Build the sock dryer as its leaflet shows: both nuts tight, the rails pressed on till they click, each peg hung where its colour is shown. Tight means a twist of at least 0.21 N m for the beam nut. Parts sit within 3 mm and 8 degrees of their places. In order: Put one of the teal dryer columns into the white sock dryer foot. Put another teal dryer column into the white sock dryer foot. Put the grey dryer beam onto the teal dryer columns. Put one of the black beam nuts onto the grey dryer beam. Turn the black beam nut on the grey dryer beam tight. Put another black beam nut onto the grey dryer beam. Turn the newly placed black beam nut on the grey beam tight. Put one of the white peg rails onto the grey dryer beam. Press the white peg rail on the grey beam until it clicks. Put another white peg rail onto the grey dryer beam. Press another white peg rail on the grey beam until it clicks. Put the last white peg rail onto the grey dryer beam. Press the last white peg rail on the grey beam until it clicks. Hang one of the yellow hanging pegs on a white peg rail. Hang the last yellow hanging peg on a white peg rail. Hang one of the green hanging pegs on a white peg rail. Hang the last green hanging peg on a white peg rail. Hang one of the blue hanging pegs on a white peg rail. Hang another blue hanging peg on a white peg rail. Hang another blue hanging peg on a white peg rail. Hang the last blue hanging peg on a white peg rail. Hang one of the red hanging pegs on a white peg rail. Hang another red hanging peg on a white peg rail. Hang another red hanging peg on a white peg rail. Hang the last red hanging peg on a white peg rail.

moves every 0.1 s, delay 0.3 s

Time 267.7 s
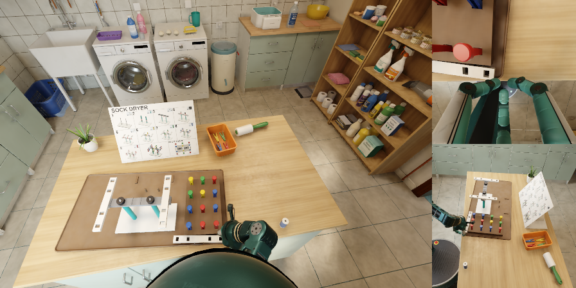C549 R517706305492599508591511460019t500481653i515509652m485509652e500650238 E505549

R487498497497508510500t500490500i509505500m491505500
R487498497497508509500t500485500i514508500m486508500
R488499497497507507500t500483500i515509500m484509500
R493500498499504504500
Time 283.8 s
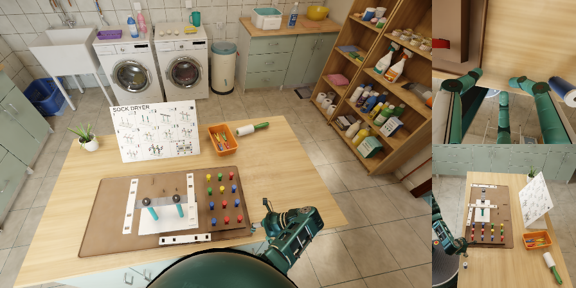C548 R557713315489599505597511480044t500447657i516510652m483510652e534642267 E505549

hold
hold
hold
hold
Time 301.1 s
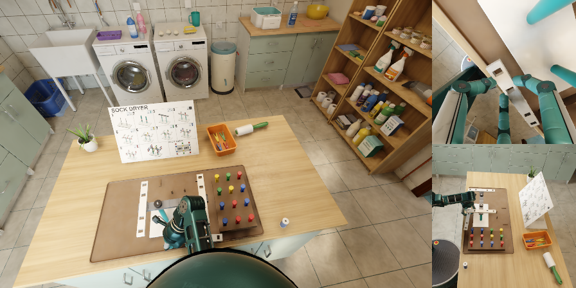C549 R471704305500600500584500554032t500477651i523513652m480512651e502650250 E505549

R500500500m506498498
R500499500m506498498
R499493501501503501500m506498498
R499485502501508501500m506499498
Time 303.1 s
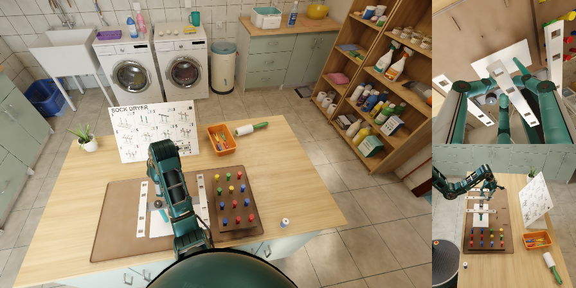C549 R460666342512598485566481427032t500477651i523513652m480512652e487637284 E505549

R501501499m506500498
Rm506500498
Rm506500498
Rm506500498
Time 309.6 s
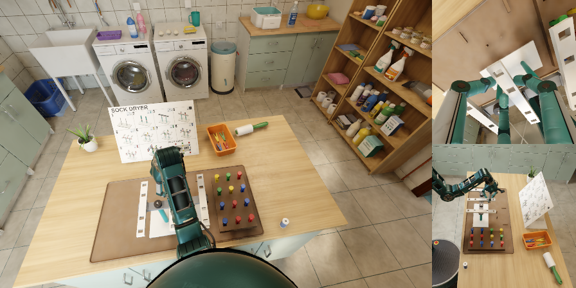C549 R460668343501600499561499421039t500472652i525514652m477513652e491643275 E505549

R508500473t500506500m505497500
R507502478t500506500m505497500
R504503487t500506500m505497500
Rt500506500m505497500
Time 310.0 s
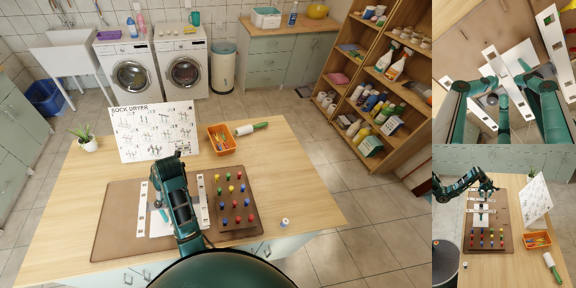C549 R462666335500600501561500421037t500474653i526515652m478513653e493645270 E505549

R500500500t500506500m505497500
Rt500506500m505497500
Rt500506500m505497500
Rt500506500m505497500
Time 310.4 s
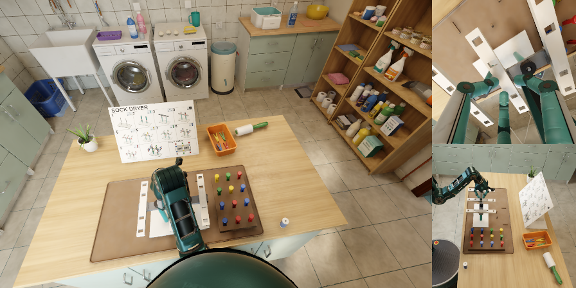C549 R464666329500600500561500421027t500482653i526515652m484509653e495647266 E505549

Rt500506499m505497499
Rt500506499m505497499
Rt500505500m505497500
Rt500501500i499500500m501499500
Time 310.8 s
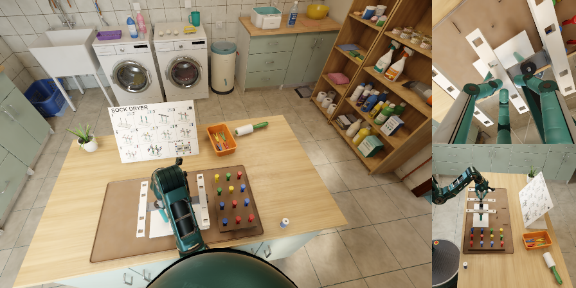C549 R464666329500600500561500421019t500489653i526515652m489506653e495647265 E505549

Rt500510494i485492494m514492491
Rt500503499i498499500m504498499
R500501501t500502500i498499501
R501501502i501500503
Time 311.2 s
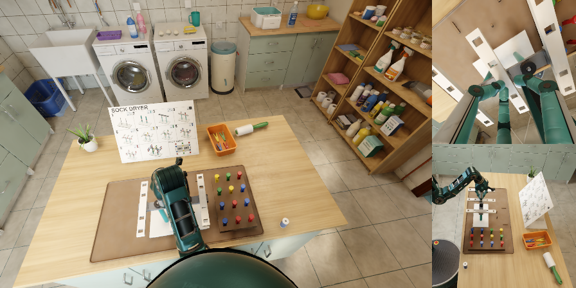C549 R464666329500600500561500421013t500493653i525514652m492504653e495646265 E505549

R501503502
R501505501i496498500
R500506500i495497500
R500506500
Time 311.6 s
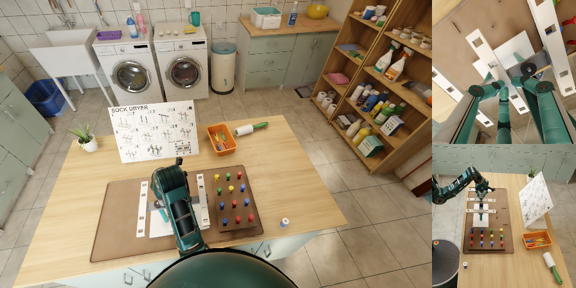C549 R464666329500600500561500421009t500493654i521512652m493504654e495646266 E505549

R500506501i496497500
Ri495497500
Ri495497500
Ri495497500
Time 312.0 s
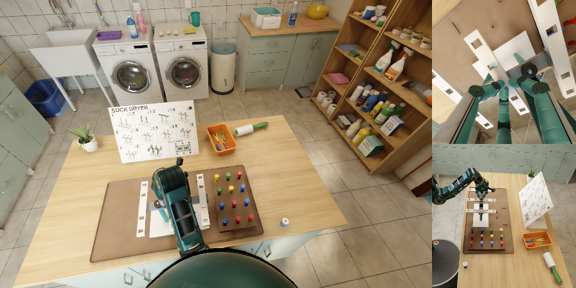C548 R464668330500600500561500421005t500493654i515509653m493504654e495647266 E505549

Ri495497500
R501500501i495497500
R502493502t500500499i497498500m501500499
R510483511500498500500t500494499i502501499m496502499
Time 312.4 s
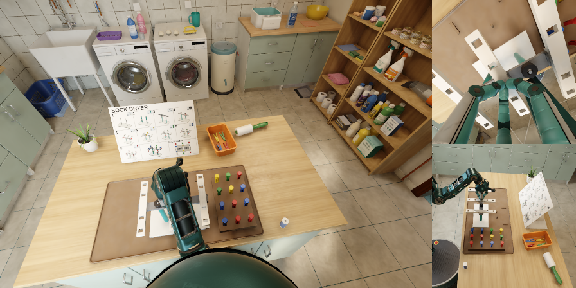C548 R464668330500600500561500421001t500493654i510506653m493504654e495647266 E505549

R520473522500494500500t500489499i508504499m491505498
R531474533500491500500t500487499i513507499m487507499
R539483541500489500500t500488500m488507500
R542495545500489500500
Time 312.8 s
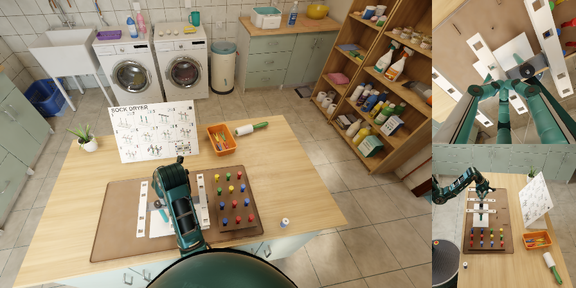C549 R466664331500600500562500421002t500491653i508505653m492505654e495646268 E505549

R542504546500490500500t500496500
R540515544500491500500i502501500
R538525542501491500500
R534536538501492499500
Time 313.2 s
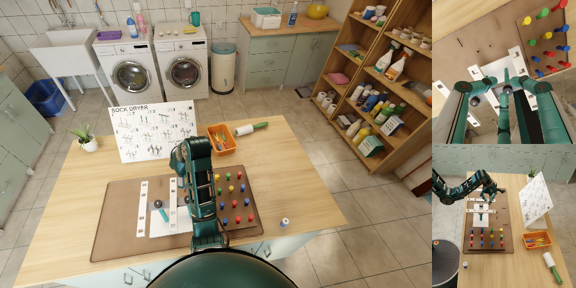C549 R482658349500600500574500433031t500476653i520512652m479512653e501638287 E505549

R530543534501493499500
R524549527501494500500
R519552520501495500500
R511544512501496500500
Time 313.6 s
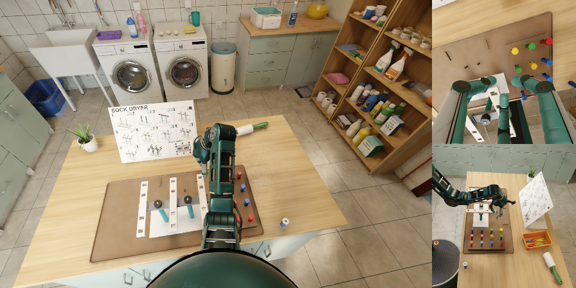C549 R496667365500600499581500441033t500475652i522512652m478513653e507633294 E505549

R505530505
R501516502
hold
hold
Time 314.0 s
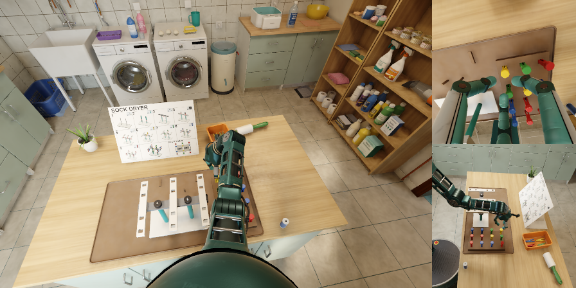C549 R505688374500600499585500448033t500475652i522513652m478513653e511628300 E505549

R499509499
R499517499
R500519499
R500515500t500503500i498499500m503498500
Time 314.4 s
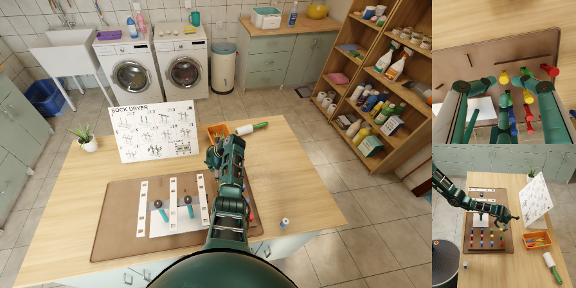C549 R505691375500600500585500448033t500475652i522513652m478513653e512628300 E505549

R500509500t500505500i493496500m505497500
R500503501t500505500i494496500
R500500501t500505500m505497500
R500499500t500505500i496498500m505497500
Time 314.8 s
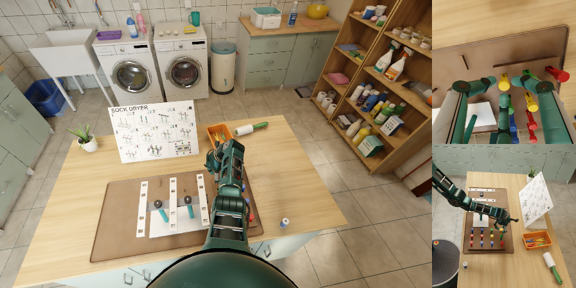C549 R505698374500600500585500448031t500477652i521512652m479512653e512627301 E505549

R500493500t500502499i497498498m504498498
R501484500t500509496i487492493m513493493
R500471500500501500500t500516491i479488486m521488486
R498461498500502500500t500517491i479488486m521488486
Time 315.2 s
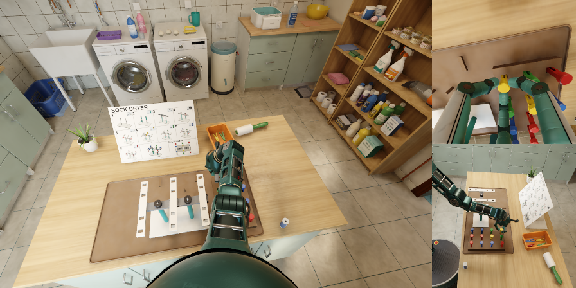C549 R505698374500600500585500448020t500482653i516509653m484509653e512627301 E505549

R491452495500503500500
R483447493t500517491i478487486m522487486
R474445491t500518490i477487485m523487485
R468446489
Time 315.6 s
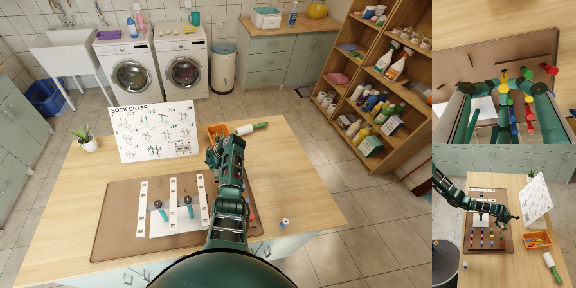C549 R505687374500600500585500447016t500484652i514508651m486508652e511629299 E505549

R464449486499499500500
R463453482
R463459474i476486484
R464467465
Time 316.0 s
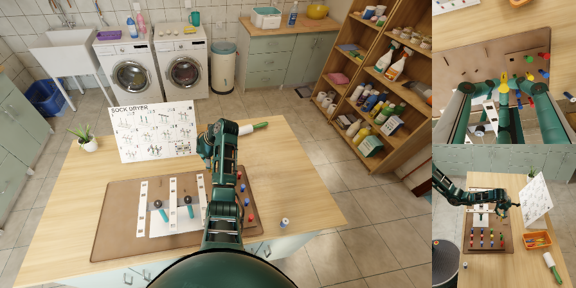C549 R493662370500600501584501445016t500484651i514508651m486508651e505629299 E505549

R463478457499501500500
R462488454
R464502458499500500500
R468514466499499500500
